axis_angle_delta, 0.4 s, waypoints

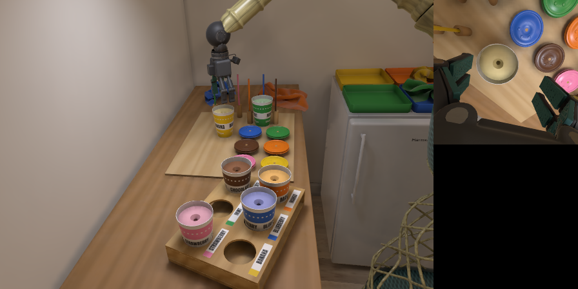R 824 -282 984, -1 1 -100, -50 87 1, 104. Camera 555 854 1438, 23 -84 -49, -97 -22 -8

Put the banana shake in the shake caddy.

position: 0.9 -1.5 -1.8; rotation: -0.38 -0.89 -0.26 0.6
